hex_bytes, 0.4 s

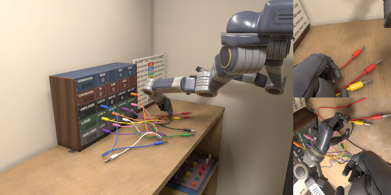R 208 281 1188, -73 -27 -63, -29 96 -8, 12, tips 17 28 107, 17 66 108, 7 44 74, -10 41 66, -21 39 59. L 138 459 1223, 44 90 -7, -15 0 -99, 11, tips 18 -28 107, 17 -66 107, 7 -43 74, -10 -40 66, -21 -39 59. Base. Camera 1311, 0 28 96, 100 1 0

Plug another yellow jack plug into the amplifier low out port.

800800800800800800DE780080080080080080080080080080080080080080080085681D9B48027E9815E2D800800800800800800800800800800800800800800800800800800
